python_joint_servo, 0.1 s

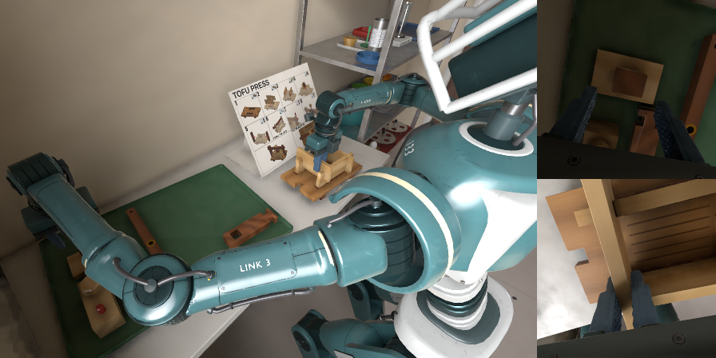R joints 87 24 -88 107 -92 92 -101, 398 -43 912, 0 -1 -100, 7 -100 1, 11. L joints 66 67 -46 58 -107 89 -12, 508 605 938, 24 1 -97, 5 -100 0, 62. Torso joints 350. Base. Camera -54 525 1448, 59 -48 -64, -61 -79 3
right.servo_j([1.520, 0.418, -1.531, 1.868, -1.611, 1.610, -1.768])
right.gripper.move(0.011)
left.servo_j([1.147, 1.167, -0.809, 1.005, -1.862, 1.552, -0.211])
left.gripper.move(0.062)
torso.move(0.350)
base.move(0.000, 0.000, 0.000)

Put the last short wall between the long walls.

right.servo_j([1.505, 0.419, -1.543, 1.868, -1.630, 1.596, -1.769])
right.gripper.move(0.000)
